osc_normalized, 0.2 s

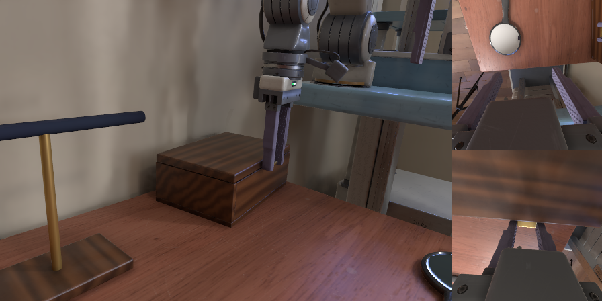R 575 -154 82, 0 0 -100, -98 -18 0, 30. L 542 66 262, 0 0 -100, 0 -100 0, 80. Camera 1026 130 249, -73 -63 -28, -67 74 6

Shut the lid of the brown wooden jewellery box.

[0.000, 0.000, 0.000, 0.000, 0.000, 0.000, -0.25, 0.000, 0.000, 0.000, 0.000, 0.000, 0.000, -1.00]
